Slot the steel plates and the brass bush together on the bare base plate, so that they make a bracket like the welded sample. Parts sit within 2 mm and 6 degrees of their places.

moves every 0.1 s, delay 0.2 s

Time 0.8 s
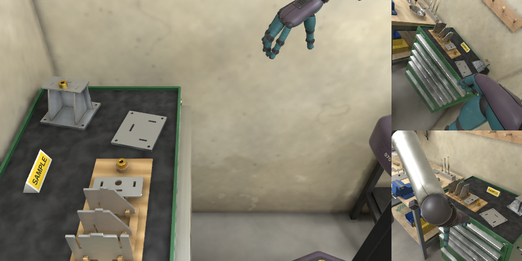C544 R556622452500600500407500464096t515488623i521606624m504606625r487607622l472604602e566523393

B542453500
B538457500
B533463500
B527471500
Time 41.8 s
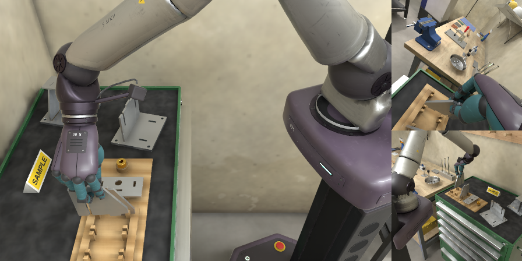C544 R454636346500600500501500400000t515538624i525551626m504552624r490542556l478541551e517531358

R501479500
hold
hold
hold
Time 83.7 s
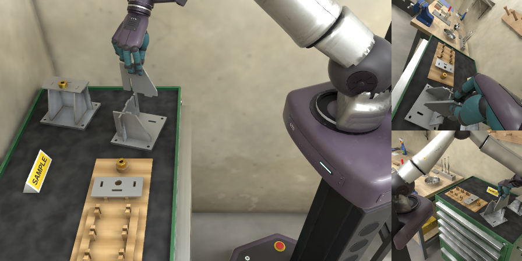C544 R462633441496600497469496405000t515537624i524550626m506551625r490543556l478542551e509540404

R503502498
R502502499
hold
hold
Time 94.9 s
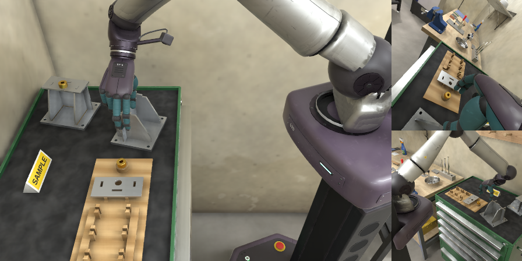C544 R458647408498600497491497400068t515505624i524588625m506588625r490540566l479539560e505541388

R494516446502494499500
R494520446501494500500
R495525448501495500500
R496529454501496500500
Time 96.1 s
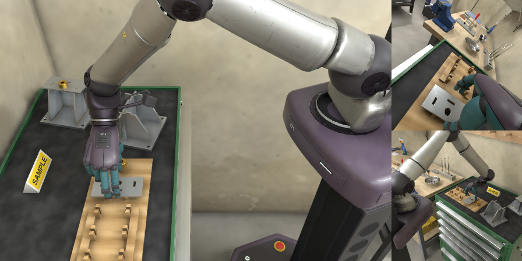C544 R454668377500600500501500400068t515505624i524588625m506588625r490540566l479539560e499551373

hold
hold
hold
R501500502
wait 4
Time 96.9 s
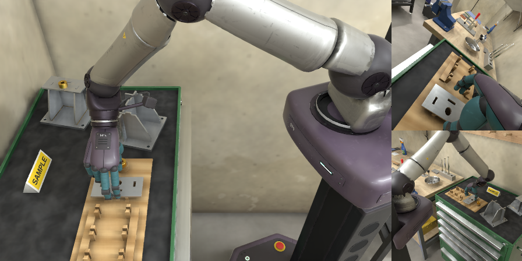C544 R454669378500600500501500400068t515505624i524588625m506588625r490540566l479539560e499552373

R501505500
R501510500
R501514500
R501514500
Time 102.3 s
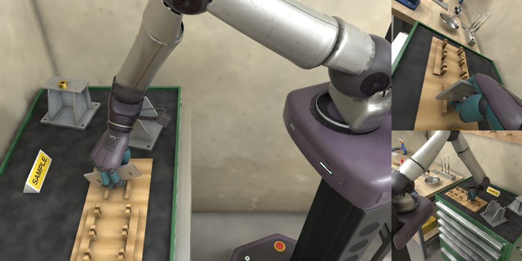C544 R454674381500600501457500410000t515551619i523546622m507553623r490542555l478542551e499550376

R501499501t502513494i498495498m499490495
R500499502t500500499i500499500m500499500
Rt500498500i500502500m500502500
Rt500496500i501504500m500504500
R501499500m500503499
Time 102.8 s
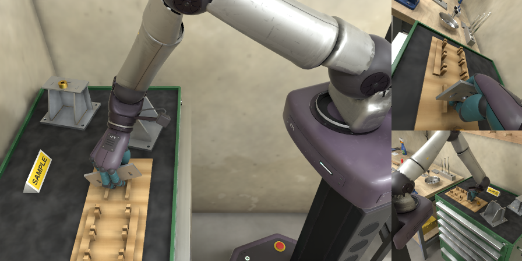C544 R454674381500600501457501410000t515550620i523547622m507554624r490542555l478542551e499550376

hold
Rt501497501i500502500
hold
Rr500500499
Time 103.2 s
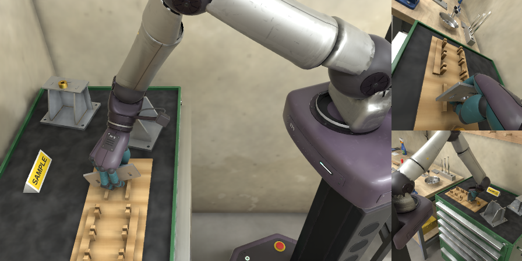C544 R454675382500600501457501410000t514547619i524551622m507559624r490542556l478542551e499550376

Rm499498499
Rt501492501i501507501m499504499r500499501l500499501
R501499500t501485503i502511502m499508500r500499504l500499504
Rt501482504i502512503m499510501r500498510l501498506
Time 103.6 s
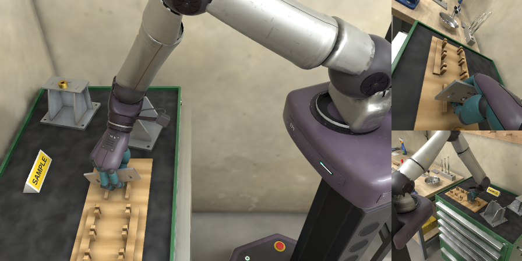C544 R454675382500600501457501410000t514545620i524552622m507559624r490542555l478542551e499550376

Rt500486503i500509502m499508501
Rt500494501i498505501m499507501l500500502
R500500499m499505501r499500505l500500502
Rm499505502r499501505
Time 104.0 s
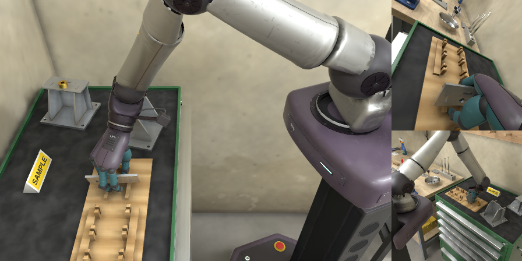C544 R454674382500600501457500410023t515528624i526565625m506567624r491540563l479540556e499550376

Rr499501505
Rl500500502
Rm500503502
Rm500502502
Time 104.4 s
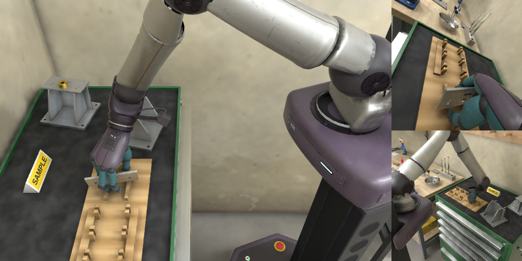C544 R454674382500600501457500410027t515526624i523567625m506570624r490540568l479540558e499550376

hold
R501500499500498500500t500493501i500507500m500510502
R501500498500495500500m499512501r500501500
R501499497500492500500i500506500m499512501
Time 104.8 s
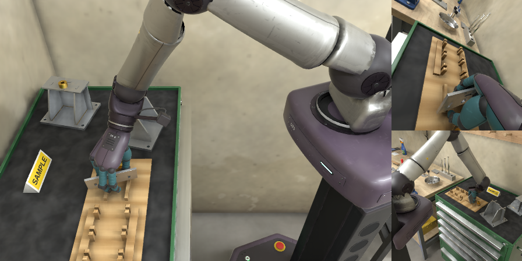C544 R454674382499600500457500410027t515526624i523567625m506570625r490540569l478540559e499549376

R500498496500490499500m499510501r500501499
R500497496500489499500r500501499
R500497496500489499500m499505501r500500498
R500497497500491500500m499502500
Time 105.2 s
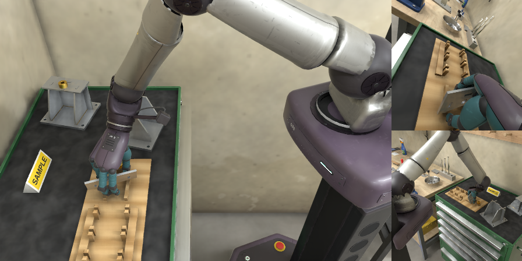C544 R454674381500600500464500407042t515520625i524574625m506579626r490541568l478540559e499550375

Rm500499500
Ri500501500m500496499
Rm501494499
Rt500503499i500499500m501499499
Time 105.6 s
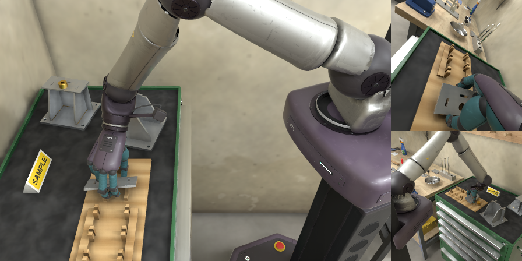C544 R454673380500600500473500404046t515518625i524575625m506582626r490541567l478540559e499551375

Rt501509498i500495499m500497499r500500498l501500499
Rt501516497i499491499m500495499r500500497l500500497
Rt502523495i499488498m500491498l501500497
Rt502520495m500493498r500500497
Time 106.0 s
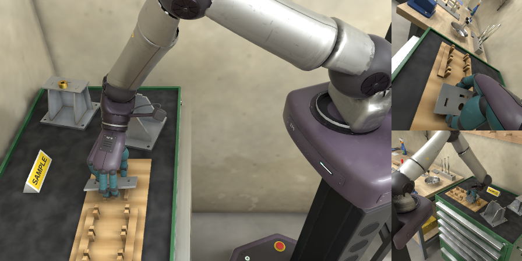C544 R454673380500600500473500404041t515520624i524575625m506577625r490541566l479540559e499551375

R501500500t501510498m500495499r500500497l501501498
Rt500501500i500498500m500499500r500500497l500500498
R501502499t500497501i500500501m500501501r500500497l500500498
Rt499496501i500501501m500503501r500500497l500500498
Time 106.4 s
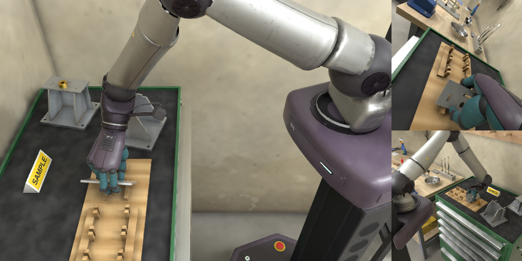C544 R454673380500600500473500404019t516533622i523566624m506568623r490540562l479540556e499551375

Rt500496502i500502501l500501498
Rt500496501m500503501r500501499l500501499
Rr500501501l500500501
Rt500498500i500501500m500502501r500501502l500499502
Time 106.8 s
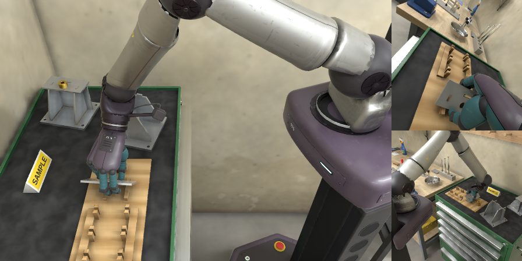C544 R454673380500600500473500404026t515529623i523568625m506571624r490540559l479540553e499551375

R503499501500498500500r500500503l501499503
R504498502500497500500m500501500r500500503l501499503
R505498502500496500500
R506498502499496500500m500501500r500500502l500500502
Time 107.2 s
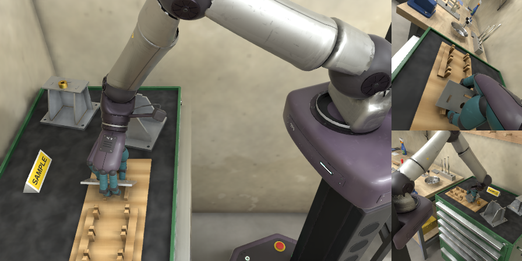C544 R454673380500600500474500403031t514525624i523570625m506573625r490541561l479540555e499551375

R507498503499496500500
R507497503500496500500
R505498502500497500500
R503498501
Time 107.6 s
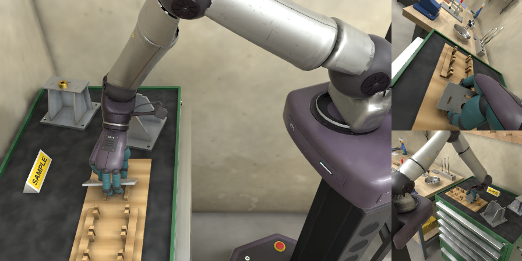C544 R455673380500600500478500402033t514524624i523570625m506574625r490541564l479540558e499551375

Rr500499501
Rl500500501
hold
hold
R500500499500498500500
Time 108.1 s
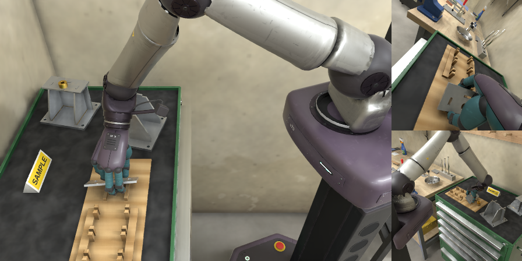C544 R456673381500600500480500402033t514525624i523570625m506574625r490540565l479540559e499551375

R499501498500495500500l500500499
R497501496500493500500t500498500i500502500m500502500
R496501496500493500500t500495500i500505500m500505500
R496501495500493500500t500490500i500510500m500507500l500500501
R497501496500493500500t500490500i500509500m500504500r500500501
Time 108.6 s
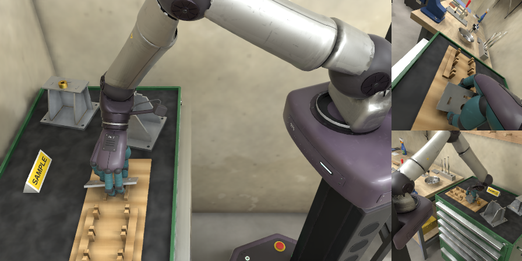C544 R455673380500600500486500401038t514522624i523573625m506576625r490540565l479540558e498552374

R498501497t501491500i500507500m500502500
Rt501495500i500504500
R500499500t501500500i501500500
Rt500502500i500498500
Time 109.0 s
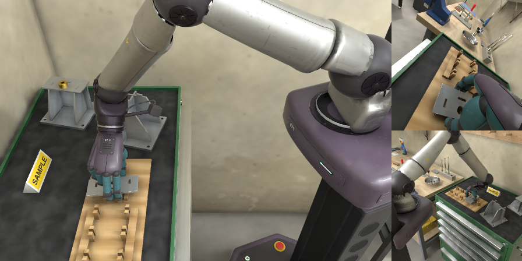C544 R454674379500600501492501400055t515511624i523582625m506581625r490540566l479540559e498553374

Rt500504500i500499500
Rr500500499
R501499500499499500500t500502500
R501499499499498500500t500499500m500499500r500500499
R500499499499496500500t500498500i500501500m500501500r500500501
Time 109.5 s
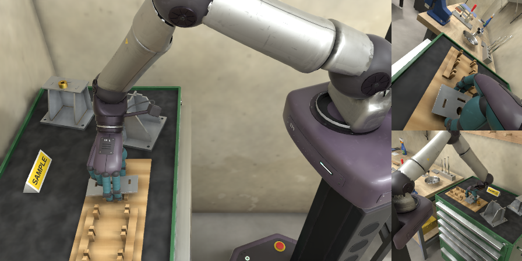C544 R454674379500600501492501400055t515512624i524582625m506582625r490540565l479540559e497554374

R498499499500494500500t500496500i500503500m500503500r500500501
R496499499500492500500t500494500i500505500m500505500
R495500499500491500500i500505500m500505500
R494500499500490500500t500497500
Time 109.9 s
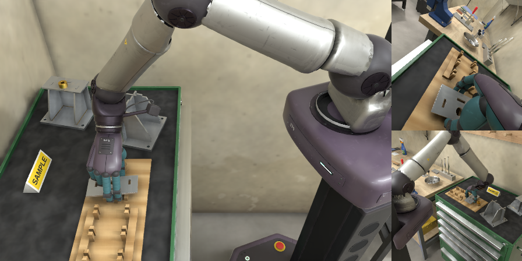C544 R454673378500600500496500400058t515510624i524583625m506584626r490540566l479540559e497554374

R494500499500490500500
R494499500500491501500
R497500500500493500500
hold
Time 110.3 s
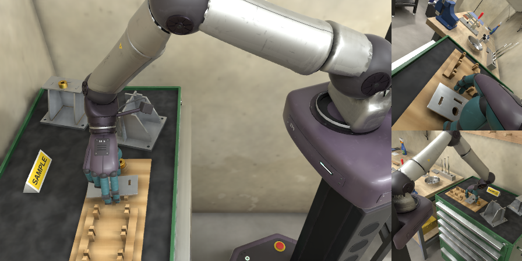C544 R452674378500600500506500400068t515505624i524588625m507588626r490540566l479540559e496557374

Rl500499501
hold
hold
Rt500506500i500494500m500495499
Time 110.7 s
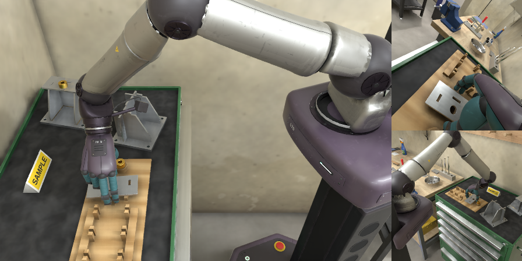C544 R451674378500600500512500401068t515505624i524588625m507588626r490540566l478539559e495558374

hold
Rt500506500m500495500
Rt500505500i500495500m500495500
Rm500495500
Rt500503500i500498500m500499500l501500499
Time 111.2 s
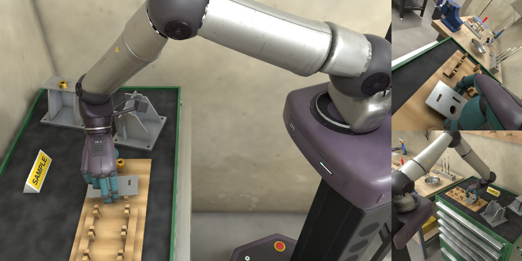C544 R451674378500600500512500401057t515511624i524582625m506583625r490540566l478539560e495559374

Rt501507500i500497500m500499500r500501498l501501498
Rt501511500i499496500m500498500r500500497l501500497
Rl501500497
Rt500511499i499494499m500495499r500500497l500500497
Ri500493500r500500497
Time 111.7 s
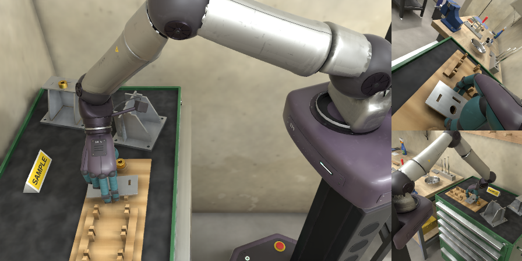C544 R451674378500600500512500401055t515512624i524581625m507582625r490540564l479539558e495559374

Rr500500497l500500498
R501499500r500500497l500501498
hold
Rr500501497l500501498
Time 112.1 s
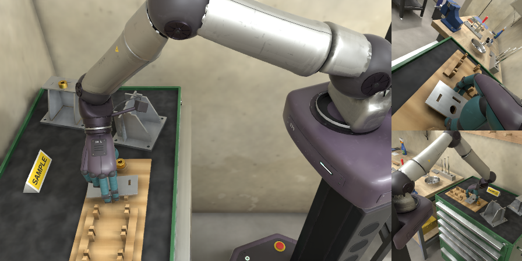C544 R451674378500600500512500401054t515512624i524581626m507581625r491540560l479539555e495559374

R501498500
R501497500
R501495500r499501499l500501499
R501493500
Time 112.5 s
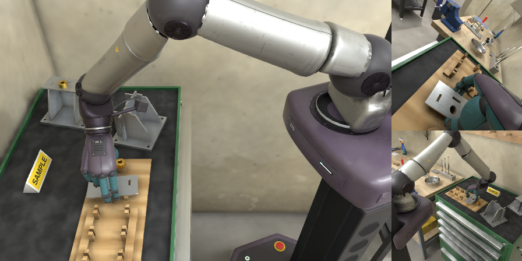C544 R451674378500600500512500401054t515512624i524581626m507581625r491541558l479540553e495558374

R501491500
R501491500t501511499i499494499r500501499l500501499
R501493500e502495503
R501494500
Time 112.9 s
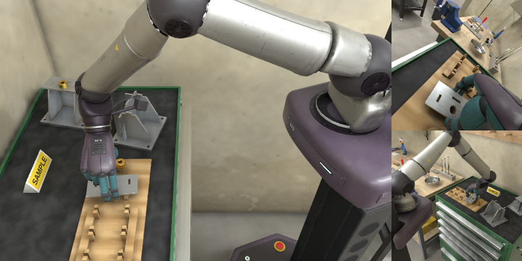C544 R451672378500600500512500401054t515512624i524581626m507581625r490541557l478541552e496557373

hold
hold
hold
hold
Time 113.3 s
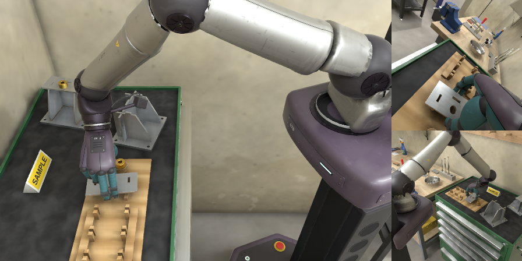C544 R451671378500600500512500401054t515512624i524581625m507581625r490542556l478542551e496556374

R501497501
R500495501
R500492500
R500490500
R501490500
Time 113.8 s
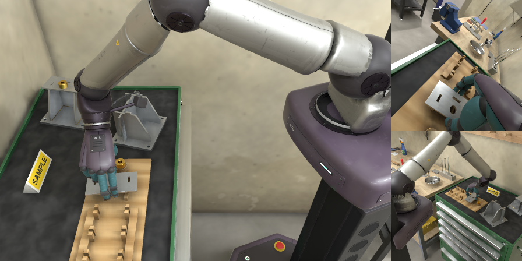C544 R451670378500600500512500401054t515512624i524581625m507581625r490542556l478542551e497556374

R501490500
R501491500
R501492500
hold
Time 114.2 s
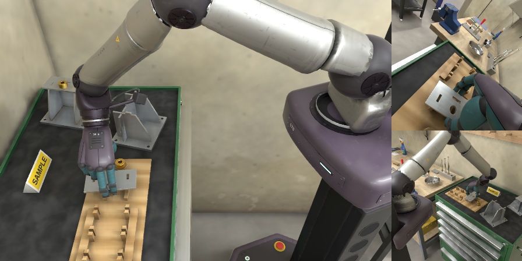C544 R450668378500600500512500401054t515512624i524581625m507581625r490542556l478542551e497554374

hold
hold
hold
R501491502500503500500
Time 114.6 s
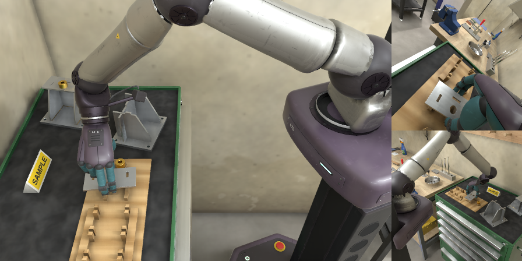C544 R450666378500600500512500401054t515512624i524581625m507581625r490542556l478542551e498553374

R501483505500507500500
R500473508500513501500
R500467511500517500500
R500467514500519500500
R500471516500520500500
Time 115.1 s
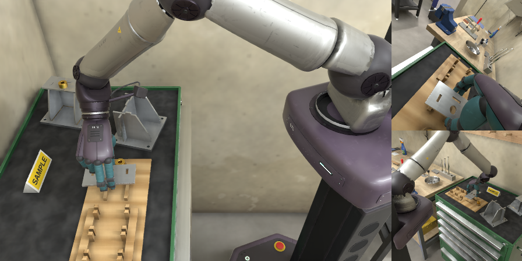C544 R450661379500600500504500400054t515512624i524581625m507581625r490542556l478542551e501548374

R500477517500520500500
R500480518500520500500
R500483520500521500500
R501485521500521500500
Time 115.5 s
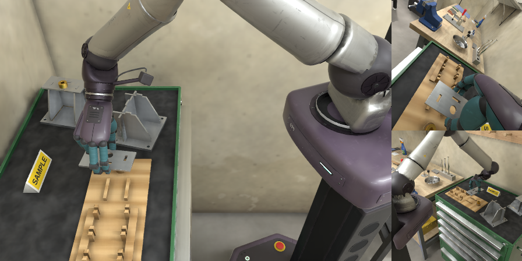C544 R450653383500600500485500401054t515512624i524581625m507581625r490542556l478542551e504542375

R501487522500521500500
R501488522500520501500
R501490523500520501500
R502492522500520500500
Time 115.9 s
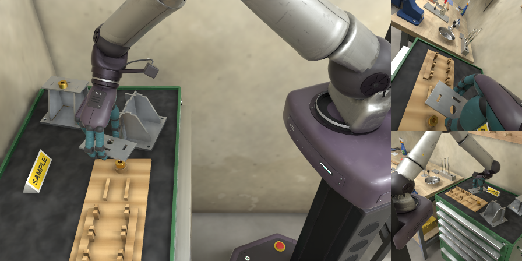C544 R450649390500600500464500407054t515512624i524581625m507581625r490542556l478542551e507538376

R503495522500520500500
R504497522500521500500
R504497522500521500500
R504498522500521500500
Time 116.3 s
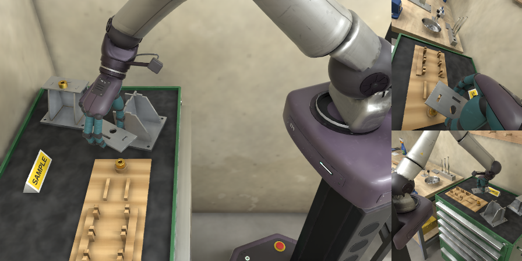C544 R450647396500600500444500417054t515512624i524581625m507581625r490542556l478542551e509535378

R504498521501520500500
R504498521501520500500
R504498521501520500500
R504498521500521501500
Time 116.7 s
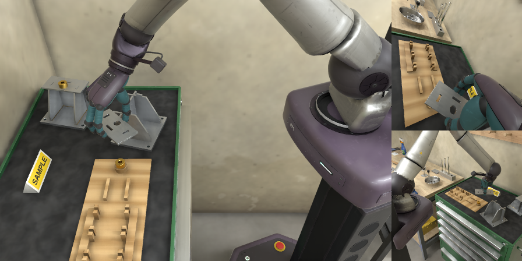C544 R451646404500600500425500433054t515512624i524581625m507581625r490542556l478542551e511533379

R504498521500521501500
R504498521500521500500
R504498522500520500500
R504498522500520500500
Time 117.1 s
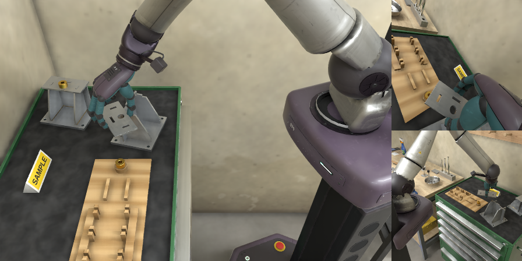C544 R452646410500600500414500449054t515512624i524581625m507581625r490542556l478542551e512531379

R505498522500520500500
R505499521500521500500
R506498521501521500500t502511499m499496500r500501500
R506499520501521500500
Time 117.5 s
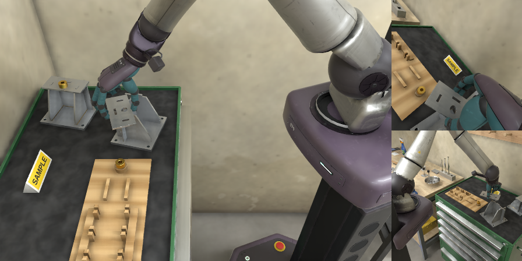C544 R453646417500600500404500472054t515512624i524581625m507581625r490542556l478542551e513530379

R506499521501521500500
R506499521500522500500
R506501522500523500500
R505503521500523501500
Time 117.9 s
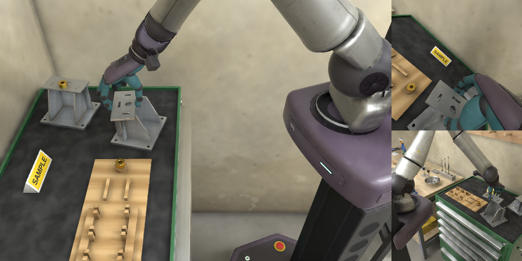C544 R454646423500600500400500491054t516512625i523581625m506581626r490543556l478542551e514530379

R505506519500520501500
R505508516500516500500
R504509512
R503509508t500510499i500494500
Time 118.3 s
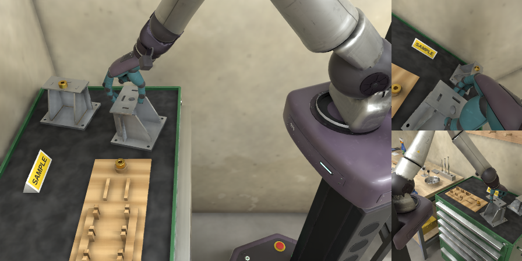C544 R456647429500600500401500515054t516512625i523581625m506581626r490543556l478542551e514530378

R502506505
hold
hold
hold
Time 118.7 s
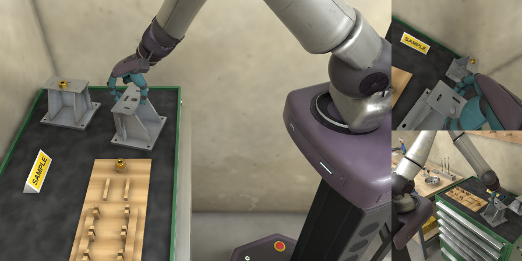C544 R457650433500600500403500524054t516512624i524581626m506581626r490543556l478542551e511532379

hold
R501500499501500500500
R502501499
R502502498502500500500t499510499
R502501499502500500500
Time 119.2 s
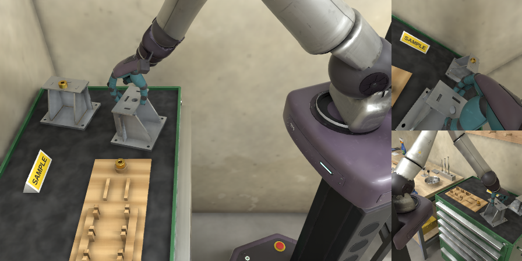C544 R457651433500600500403500524054t515512624i524581626m506581626r490543556l478542551e511532379

R501501499503499500500
R501501499
hold
hold
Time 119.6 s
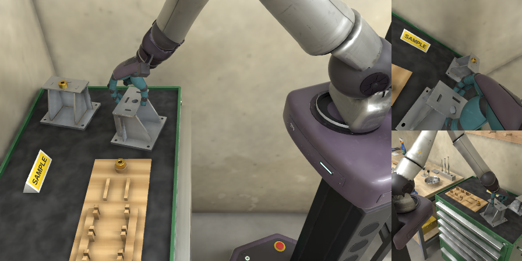C544 R457652433500600502403500523054t514512624i524581626m506581626r490543556l478542551e511533378

R502499500
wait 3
R501499500500501501500
hold
R501499500501502501500
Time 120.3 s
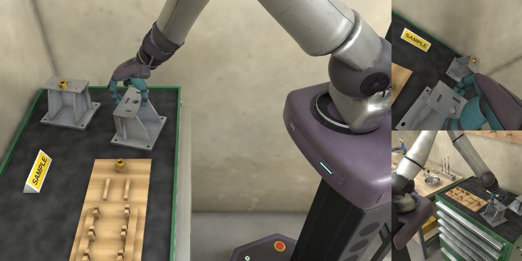C544 R457652432501600503403500523054t514512624i524581626m506581626r490543556l478542551e511533377

hold
hold
hold
hold
